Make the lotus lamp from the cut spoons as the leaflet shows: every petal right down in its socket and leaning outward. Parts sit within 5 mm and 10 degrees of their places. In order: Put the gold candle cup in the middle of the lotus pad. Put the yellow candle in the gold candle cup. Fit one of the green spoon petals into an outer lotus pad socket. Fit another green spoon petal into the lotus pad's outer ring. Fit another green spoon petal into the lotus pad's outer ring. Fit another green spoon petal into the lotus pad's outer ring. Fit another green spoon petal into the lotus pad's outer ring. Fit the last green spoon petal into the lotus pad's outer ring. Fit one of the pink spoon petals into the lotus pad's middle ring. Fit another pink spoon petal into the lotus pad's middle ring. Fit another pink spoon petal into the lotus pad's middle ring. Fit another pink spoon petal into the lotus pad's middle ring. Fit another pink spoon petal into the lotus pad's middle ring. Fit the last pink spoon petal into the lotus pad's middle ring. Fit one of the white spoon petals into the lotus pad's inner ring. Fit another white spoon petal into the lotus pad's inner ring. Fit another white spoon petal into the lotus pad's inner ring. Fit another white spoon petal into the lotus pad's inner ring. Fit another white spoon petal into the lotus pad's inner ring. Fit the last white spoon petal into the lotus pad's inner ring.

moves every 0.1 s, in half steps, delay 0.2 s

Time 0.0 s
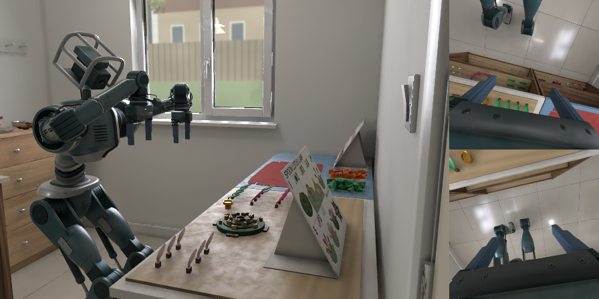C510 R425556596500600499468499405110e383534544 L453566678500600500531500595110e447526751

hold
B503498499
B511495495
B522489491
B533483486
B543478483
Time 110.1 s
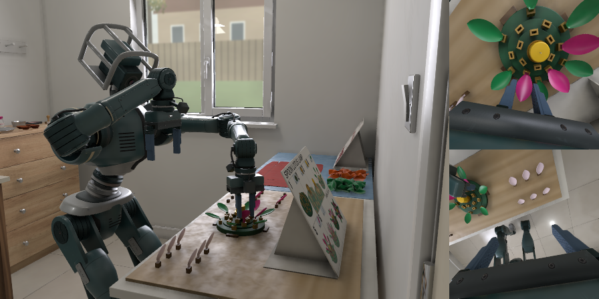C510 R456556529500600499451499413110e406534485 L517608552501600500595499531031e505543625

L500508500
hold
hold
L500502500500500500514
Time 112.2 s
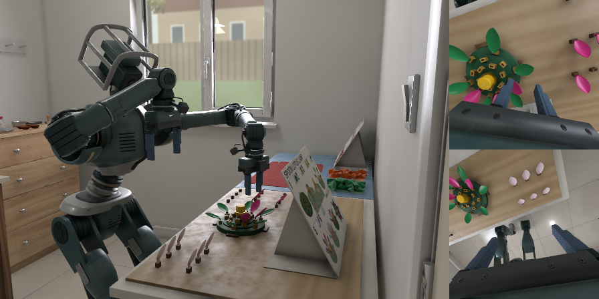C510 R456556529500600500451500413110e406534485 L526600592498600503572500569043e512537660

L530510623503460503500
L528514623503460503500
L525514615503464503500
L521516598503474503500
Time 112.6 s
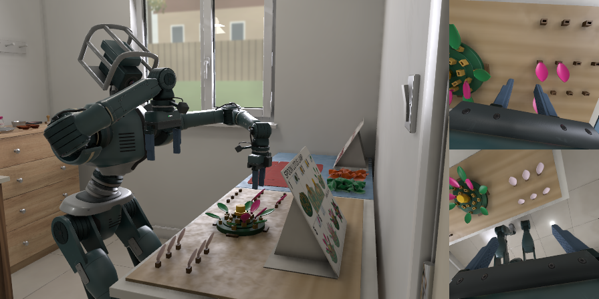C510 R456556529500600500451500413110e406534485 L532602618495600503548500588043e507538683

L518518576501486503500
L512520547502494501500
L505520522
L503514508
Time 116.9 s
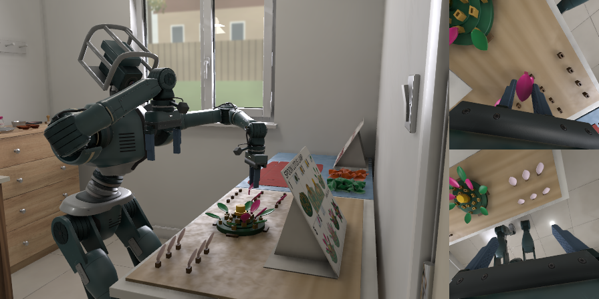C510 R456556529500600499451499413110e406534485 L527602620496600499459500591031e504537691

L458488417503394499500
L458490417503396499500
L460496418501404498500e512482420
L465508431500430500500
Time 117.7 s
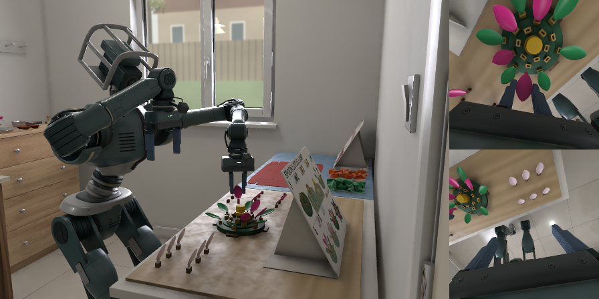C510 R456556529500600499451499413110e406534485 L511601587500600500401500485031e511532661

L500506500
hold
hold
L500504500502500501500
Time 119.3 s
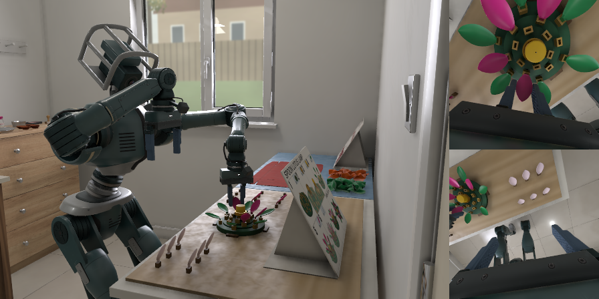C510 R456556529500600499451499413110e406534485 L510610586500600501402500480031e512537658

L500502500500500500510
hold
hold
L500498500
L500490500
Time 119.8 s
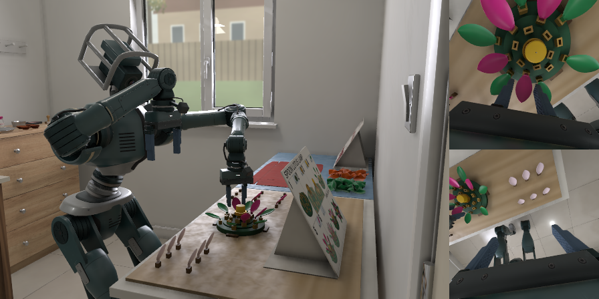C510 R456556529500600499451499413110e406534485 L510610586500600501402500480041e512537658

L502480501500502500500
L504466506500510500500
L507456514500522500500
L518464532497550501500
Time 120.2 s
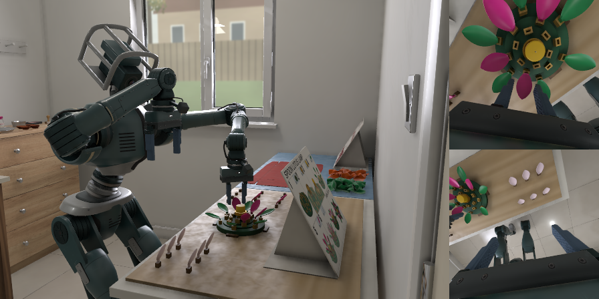C510 R456556529500600499451499413110e406534485 L510607586500600501402500481041e511536658

L529480548497576501505
L533492557497592501500e493502565
L533498559497598501500e491504559
L531502558497600503497e489508559
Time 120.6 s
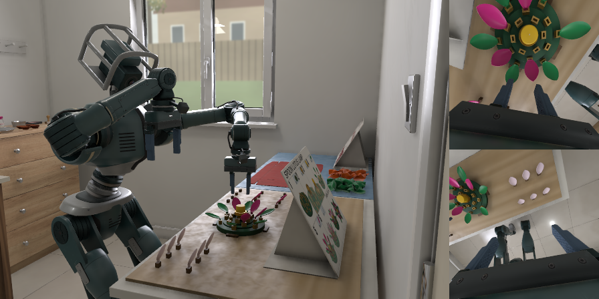C510 R457556529500600499451499413110e406534485 L515601594499600499403499524046e511534666

L530504560497602503500
L532506561498602504500
L532506561500602504507
L532508561500600504500
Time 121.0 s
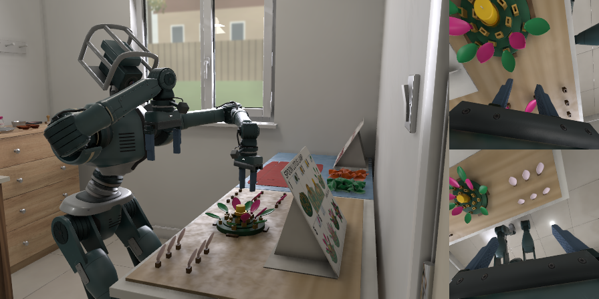C510 R456556529500600500451499413110e406534485 L521601607496600498445500583046e508536679

L531510562500596504500
L533516563501578503500e488506532
L530520555502554501500e488500525
L520524538502528501500e493506516
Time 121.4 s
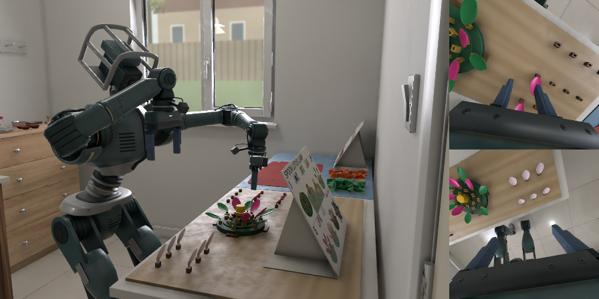C510 R457556529500600500451499413110e406534485 L528603620492600501513500599043e506539688

L510522518
L503512503
hold
hold
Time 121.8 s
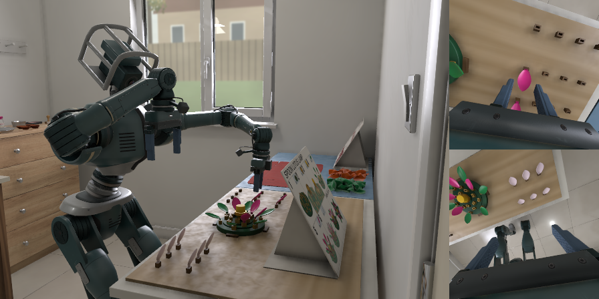C510 R457556529500600499451499413110e406534485 L532608627492600503531500595043e504540692

L500500500
L500502500
L499508502498502499500
L499518502498504499500
L499526502
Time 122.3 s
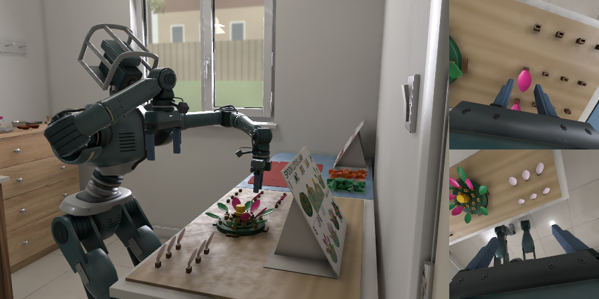C510 R456556529500600499451499413110e406534485 L532608627492600503531500595043e504541691

L497530501
L497526501
L497518501
L500508500
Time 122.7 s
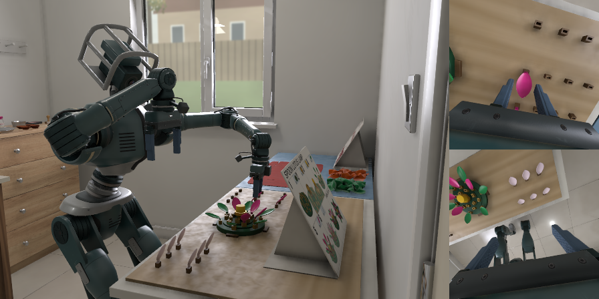C510 R457556529500600499451499413110e406534485 L531614627493600503532500595043e504542692

hold
L500500500500500500484
L500500500
hold
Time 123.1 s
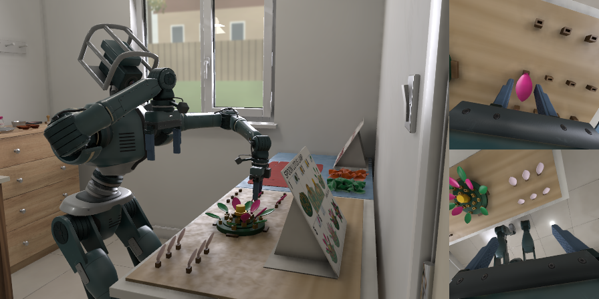C510 R456556529500600499451499413110e406534485 L531615627493600502532500595043e504543692

hold
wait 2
L500494500500500500495
L500488500
L503478499
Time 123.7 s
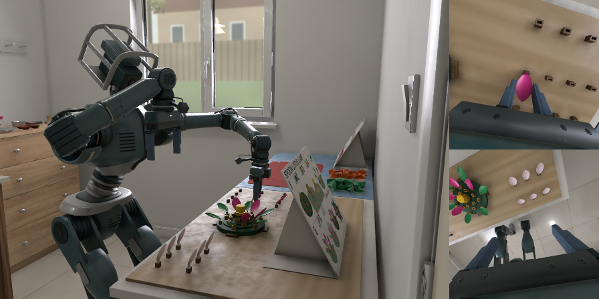C510 R456556529500600499451499413110e406534485 L531616627493600502532500595031e504543691

L503468499500498500500
L501452498500488500500
L497440492500472500500
L486438478501442498500
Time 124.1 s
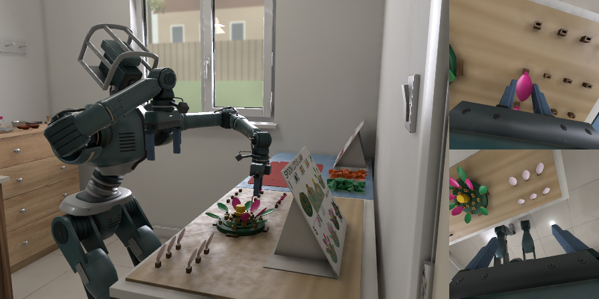C510 R457556529500600499451499413110e406534485 L532611627493600502532500595031e504542692

L475444462499418497500e502472490
L470456451499406497500
L465468442499402497500
L462478439501402498500
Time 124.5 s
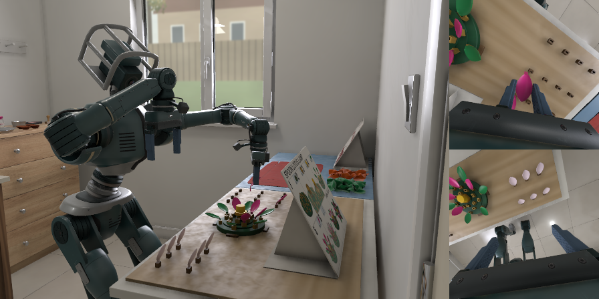C510 R457556529500600499451499413110e406534485 L529598623494600500493500600031e504537692

L460484438500402500500e513482462
L458488437500402500500e513474453
L458490437501400498500
L458492437501400498500
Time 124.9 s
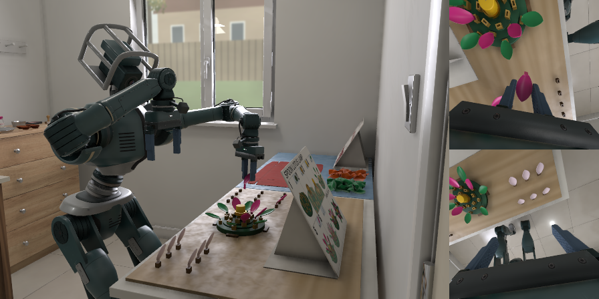C510 R456556529500600499451499413110e406534485 L521593610497600497428500570031e506533684

L460494438500402500500
L460494438502402501500
L458498437502400501500e506480430
L457502436502400501500e501476430
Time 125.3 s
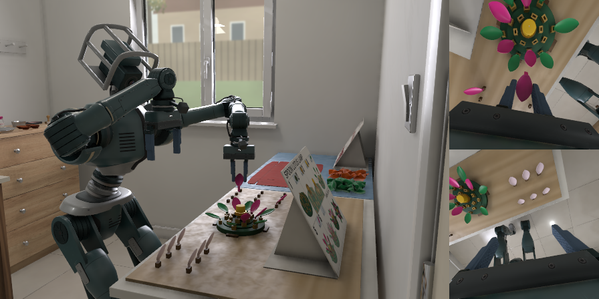C510 R456556529500600499451499413110e406534485 L512591597500600497400500504031e509529673

L457506439502402501500e498482427
L461516441499404502500e497490430
L462530448499410502500
L475544464501432503500
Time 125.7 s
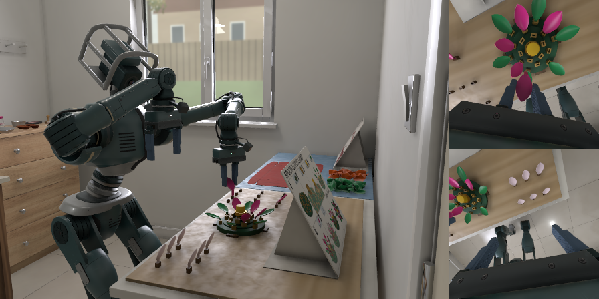C510 R456556529500600499451499413110e406534485 L503591583501600500423501436031e509525657

L485552480500458500500
L495546491500480500500
L499532497500494500500
L500516500
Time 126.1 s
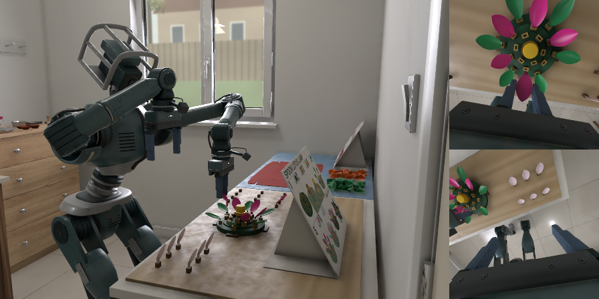C510 R456556529500600499451499413110e406534485 L497600575500600501464501407031e509527646

hold
hold
L499504502499498502500
L500508504498496504500
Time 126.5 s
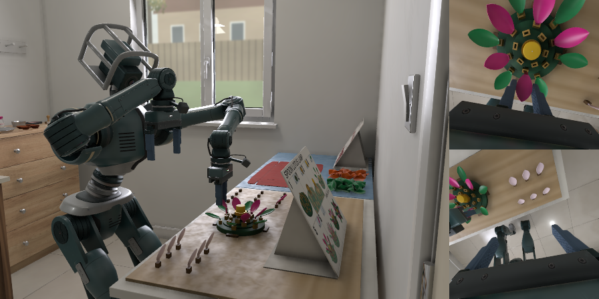C510 R456556529500600499451499413110e406534485 L497604575500600501467501406031e509529645

L501510503
L500510500
L498512499
L500514500
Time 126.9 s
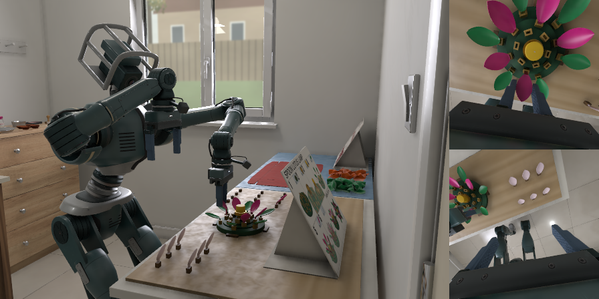C510 R457556529500600499451499413110e406534485 L497606575498600500468500405031e510530646

L500514500
L500512500
L500510500
L500508500
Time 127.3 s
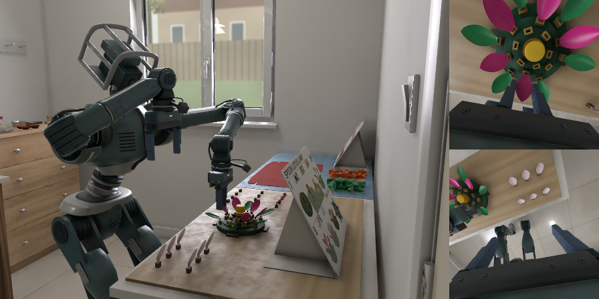C510 R456556529500600499451499413110e406534485 L497609575498600500468500405031e510531645

hold
L500502500
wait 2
L500502500500500500515
L500502500500500500510
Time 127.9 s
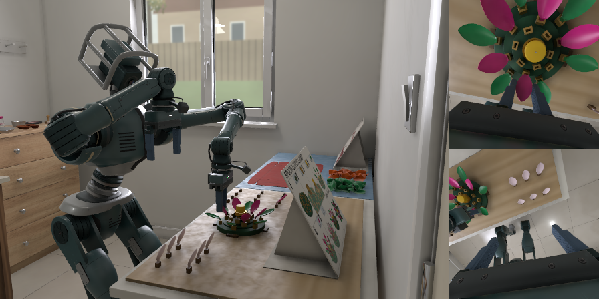C510 R456556529500600499451499413110e406534485 L497610575499600500468500405031e510532645

hold
hold
L500494500
L500486500
L503472503500504500500
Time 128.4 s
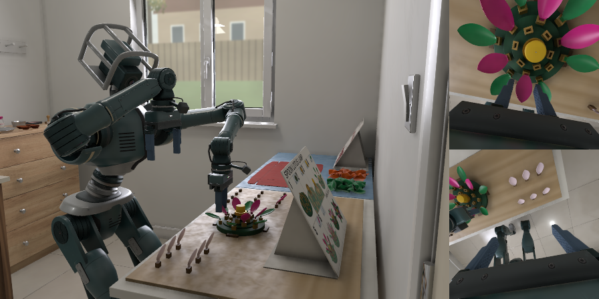C510 R456556529500600499451499413110e406534485 L497610575499600500468500405041e510532645

L510460507500512500500
L525460518500534500500
L543472531499564497500
L556484541499586497505
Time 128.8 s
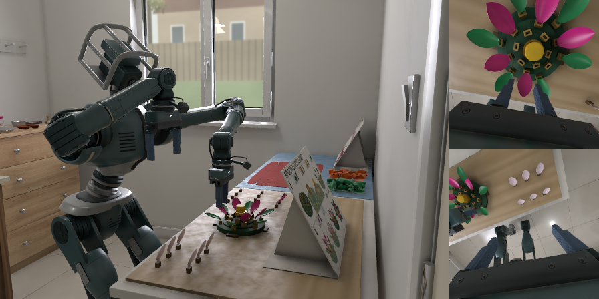C510 R456556529500600499451499413110e406534485 L498605576499600500465500406041e510530647

L562490543499596497500
L562496543499600497500e501506551
L559500544498600499497e500508548
L559500544498600499500e499512546
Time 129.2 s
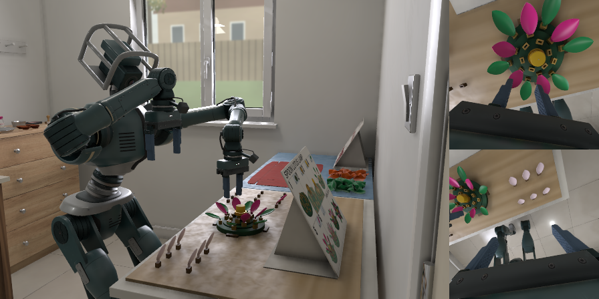C510 R456556529500600500451499413110e406534485 L509600583500600499419499441046e511530657

L559500544498600499500e498514543
L559502544498600499500e498516539
L557502544497600501500e498518534
L559502544497602501500e498512523
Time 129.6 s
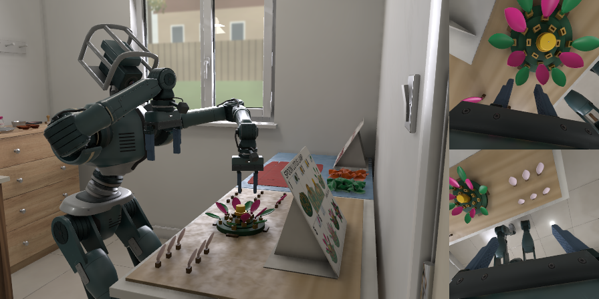C510 R456556529500600499451499413110e406534485 L522600593499600498401499511043e510533667

L559504544499602502500
L559504544499600502500
L559506544499600502500
L558508546499600502500
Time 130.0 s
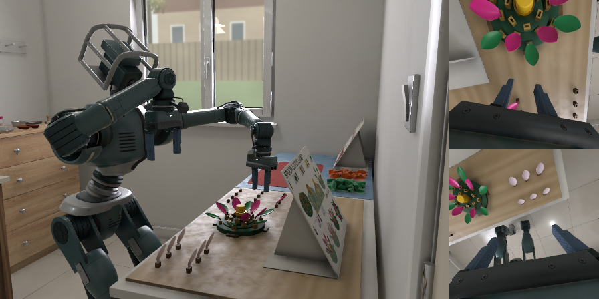C510 R456556529500600499451499413110e406534485 L534601602496600497434499575043e510536673

L560508547501602503500
L558514546501588503500
L552520539502562501500
L539526531500534500500
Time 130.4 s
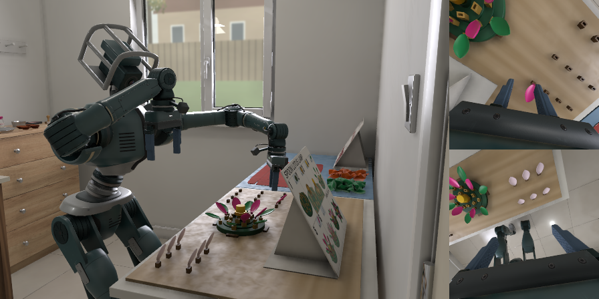C510 R456556529500600499451499413110e406534485 L547602612493600501503500600043e510539674

L519526515500514500500
L506520505501504498500
hold
hold
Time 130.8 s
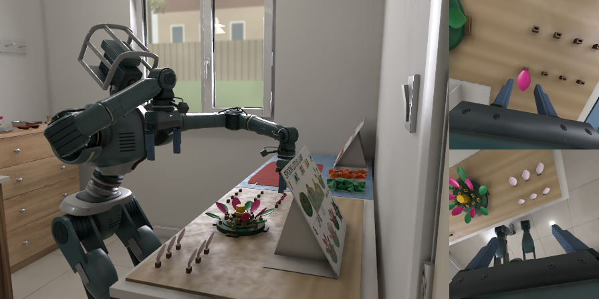C510 R457556529500600499451499413110e406534485 L555607619492600503533500595043e510542673

hold
L500522500
L498542499498498499500
L497538501
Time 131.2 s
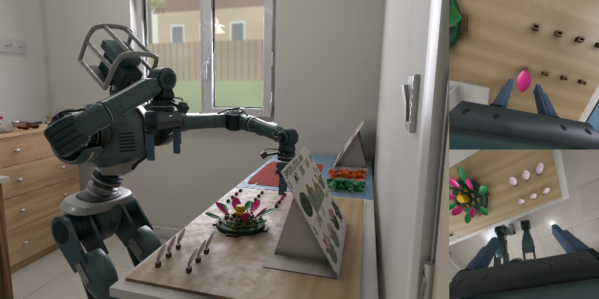C510 R456556529500600499451499413110e406534485 L555608619493600503533499594043e510543673

L497520501
L498508499
hold
hold
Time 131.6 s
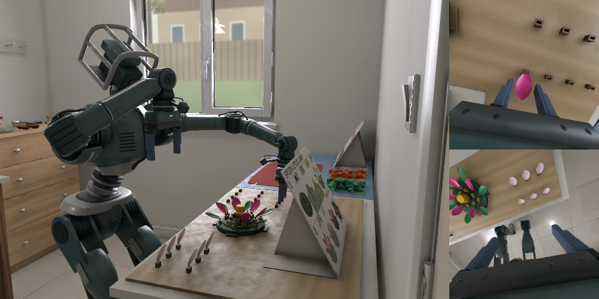C510 R457556529500600499451499413110e406534485 L555615619493600502532500595043e510546673

L500500500500500500484
hold
hold
hold
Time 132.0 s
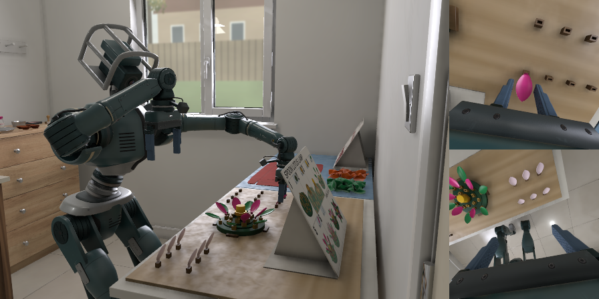C510 R456556529500600499451499413110e406534485 L555615619493600502532500595038e510546673

hold
hold
L500500500500500500495
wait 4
L500494500
L502486501
L503478499
Re498500499 L503470499500498500500e501480498
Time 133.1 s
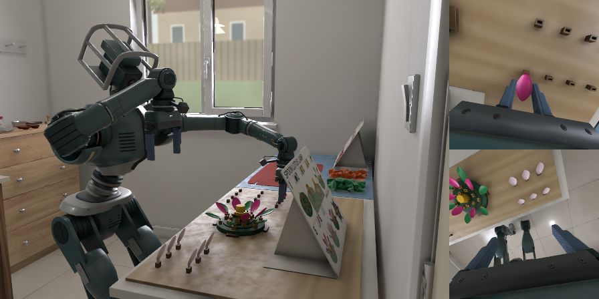C510 R457556529500600499451499413110e406534485 L555615619493600502532500595031e510546673

L500452496500486500500
L493436490500466500500
L479438477500436500500
L468448464501412498500
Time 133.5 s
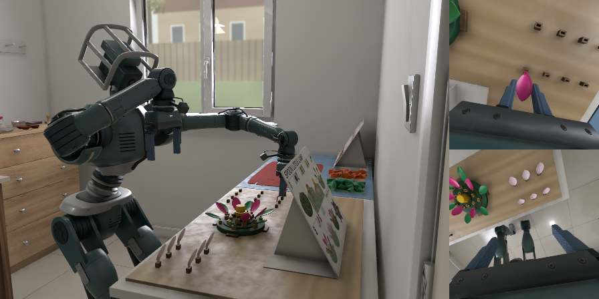C510 R457556529500600499451499413110e406534485 L555608618493600502528500596031e510542673

L460460453501400498500
L454472446499396497500
L453480444498394499500e499476488
L452486445500394500500
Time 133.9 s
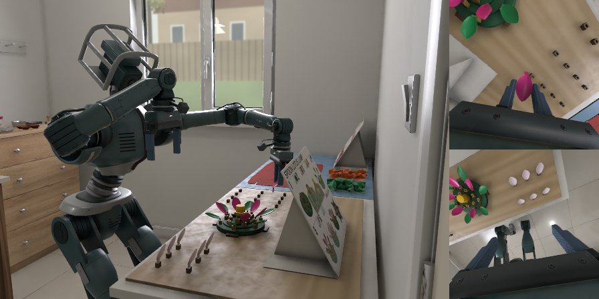C510 R456556529500600499451499413110e406534485 L549596611494600499470499595031e510537673

L451488445500394500500
L449490444501396498500
L451490445500396500500
L451492445500394500500
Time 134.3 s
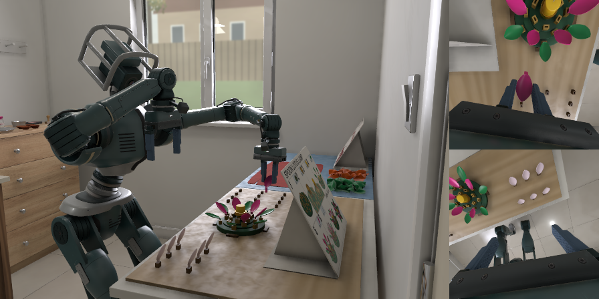C510 R456556529500600499451499413110e406534485 L539593599498600496411500546031e510532670

L451494445502394501500e499476453
L451496445502396501500e497474448
L451496445499396502500e495476447
L450498446499396502500
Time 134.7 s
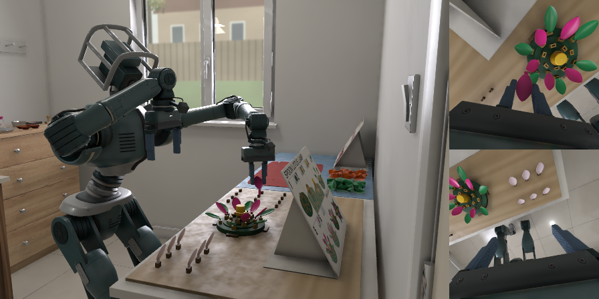C510 R457556529500600499451499413110e406534485 L528591588501600497404500471031e510528661

L448498446499394502500
L449500444501394503500
L449502444501396503500
L448506446499396502500
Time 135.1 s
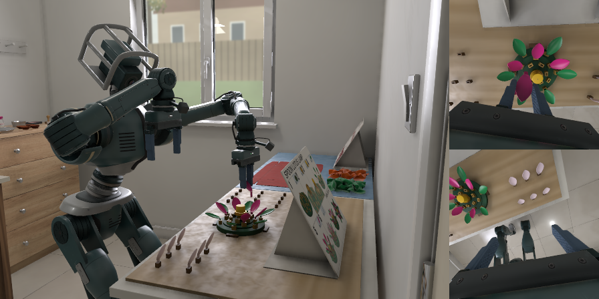C510 R457556529500600499451499413110e406533485 L517591576502600499452500412031e509524650

L450514446499394502500e480486443
L453524448498400504500
L465542460499422502500
L476554476499446502500
